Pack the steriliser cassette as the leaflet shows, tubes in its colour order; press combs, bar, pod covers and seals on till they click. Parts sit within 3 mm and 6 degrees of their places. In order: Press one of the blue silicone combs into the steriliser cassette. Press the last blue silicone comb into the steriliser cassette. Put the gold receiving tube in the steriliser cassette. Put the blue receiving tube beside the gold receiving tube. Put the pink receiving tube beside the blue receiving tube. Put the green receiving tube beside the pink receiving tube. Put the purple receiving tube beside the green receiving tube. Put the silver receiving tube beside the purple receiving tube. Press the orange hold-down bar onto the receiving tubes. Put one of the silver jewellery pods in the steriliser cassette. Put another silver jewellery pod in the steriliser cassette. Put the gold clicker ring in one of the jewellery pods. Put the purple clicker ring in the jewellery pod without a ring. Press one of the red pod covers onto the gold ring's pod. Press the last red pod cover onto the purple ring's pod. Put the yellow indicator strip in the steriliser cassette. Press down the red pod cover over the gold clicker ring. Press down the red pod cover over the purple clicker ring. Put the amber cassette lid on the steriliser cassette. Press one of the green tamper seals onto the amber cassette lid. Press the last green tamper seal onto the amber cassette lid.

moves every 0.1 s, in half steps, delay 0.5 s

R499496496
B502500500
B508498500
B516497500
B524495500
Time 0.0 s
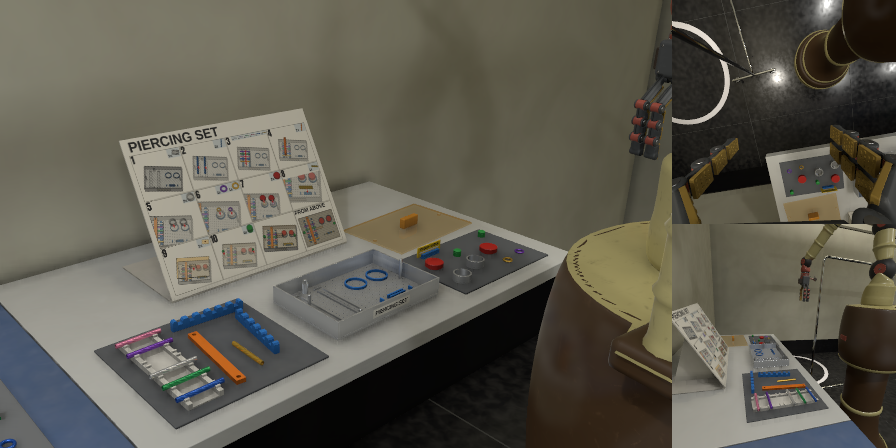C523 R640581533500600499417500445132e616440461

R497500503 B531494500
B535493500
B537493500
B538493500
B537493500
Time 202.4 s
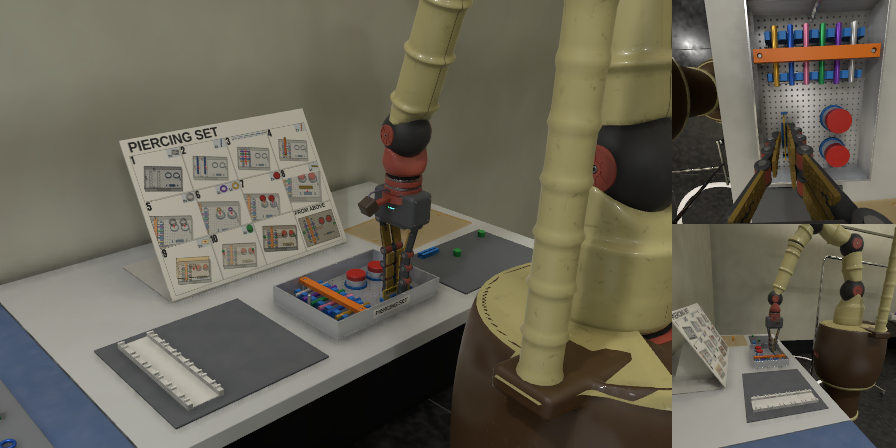C523 R531645538500600500433500574010e554482499

R500466500
R494454502500500500534
R475450514
R461460521
R458478526
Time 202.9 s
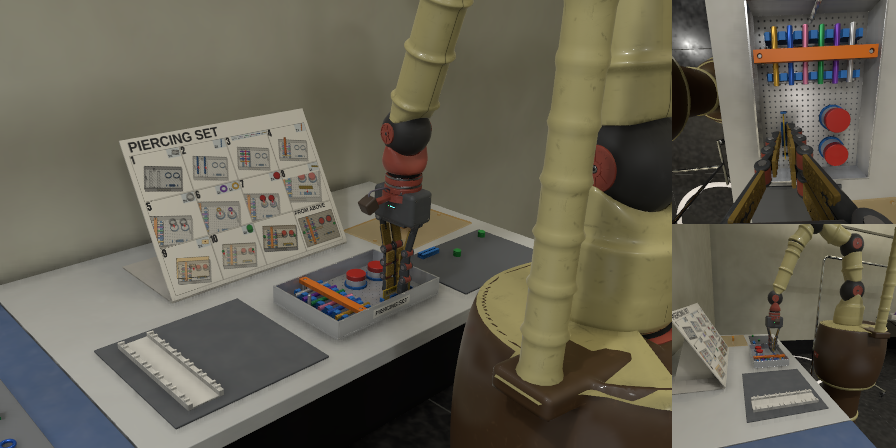C523 R531644538500600501433500574010e555481498

R463496523
R461504523
R457504524
R463506521
R473508515
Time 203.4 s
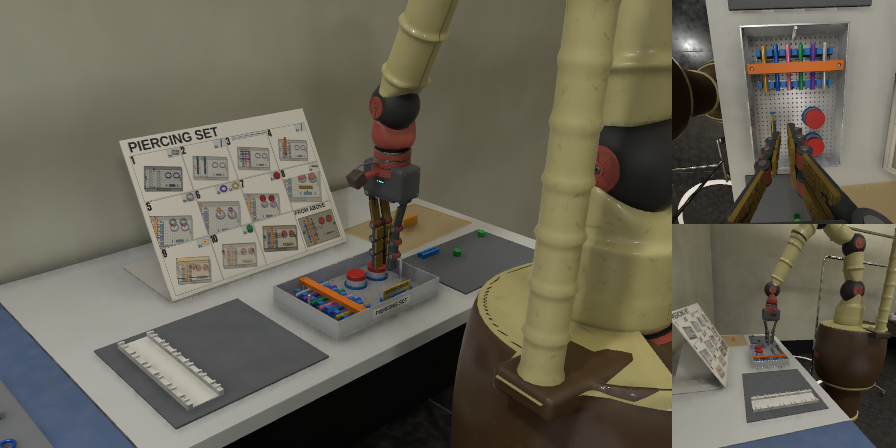C523 R524634542500600501433500574013e554477494

R488506508
R499504503
hold
hold
hold
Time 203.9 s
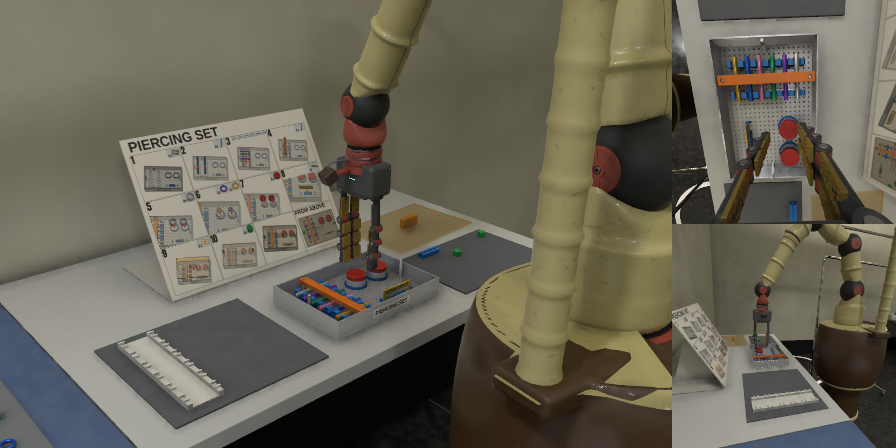C523 R513637548501600500433500574044e548481498

hold
hold
hold
hold
hold
hold
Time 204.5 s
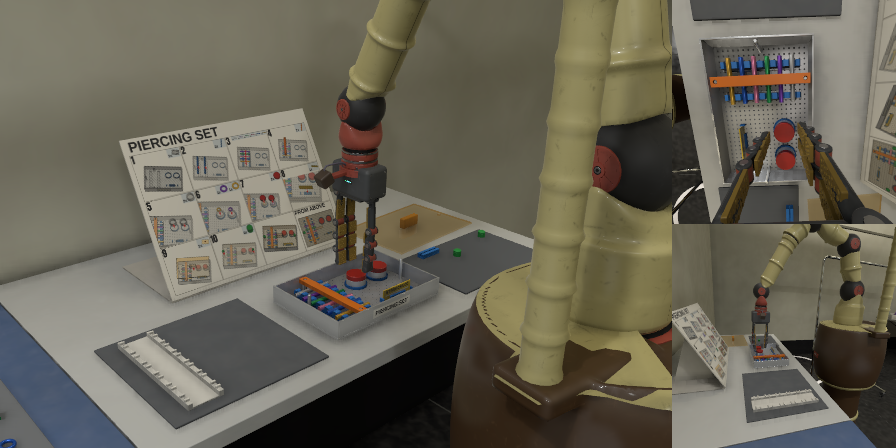C523 R513637548500600501433500574044e547482499

R503504501
R503510501
R503518501
R503520501
R504516499499500498500
R504508499
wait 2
R504496499501500502482
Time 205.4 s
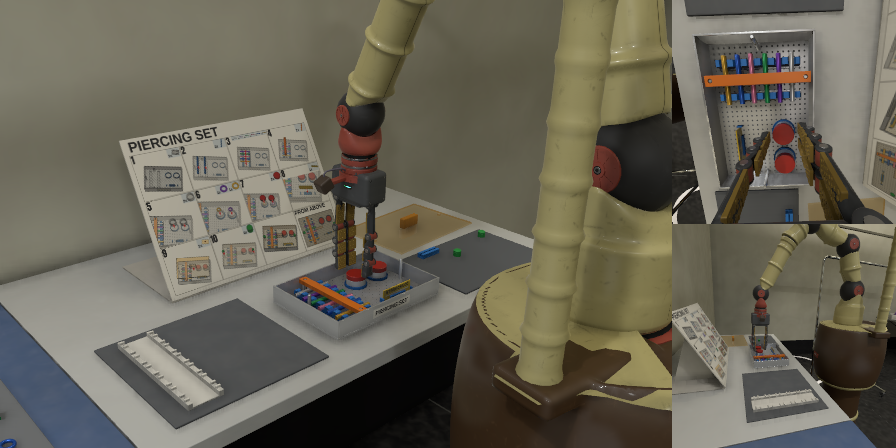C523 R513642549501600500433500574044e546485501

hold
R502498499
hold
hold
hold
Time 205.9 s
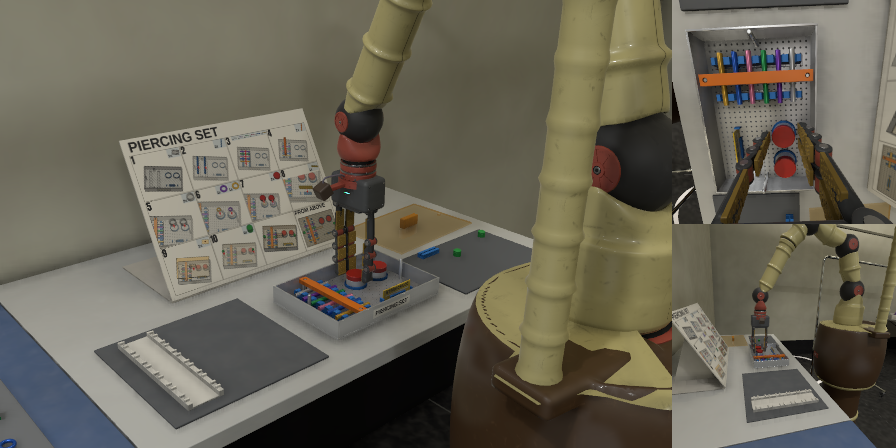C523 R513643549501600500433500574044e545486502

hold
hold
hold
hold
hold
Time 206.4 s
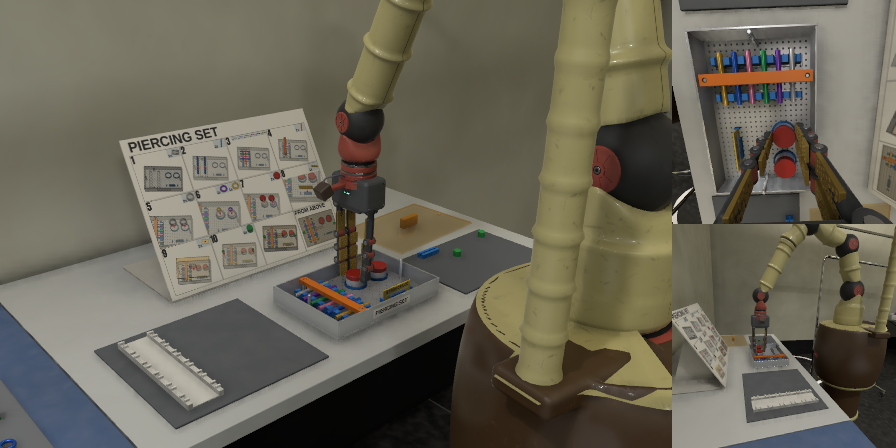C523 R513643549501600500433500574035e545486502

hold
R504494499
hold
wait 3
R502494499
R502492499
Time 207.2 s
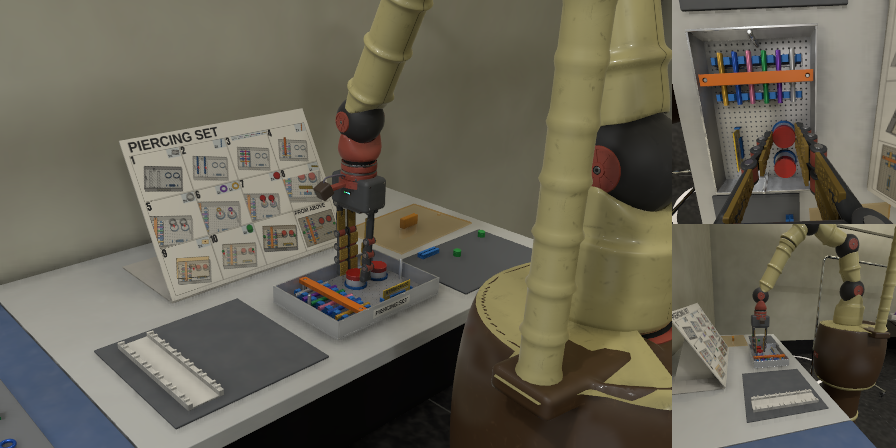C523 R513643549501600500433500574035e546485502

R502490499
R504492499
hold
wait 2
R502498499
R502500499
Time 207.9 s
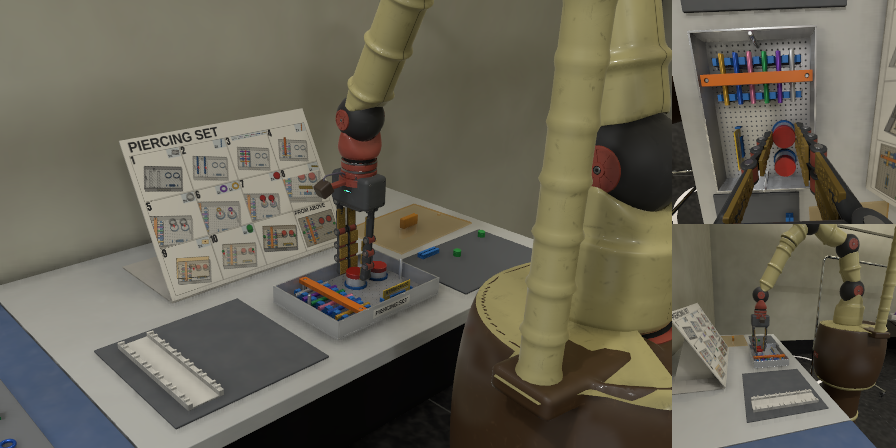C523 R513642549501600500433500574035e546485501

R502502499
R502502499
hold
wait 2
R504498499500500500514
R504498499500500500509
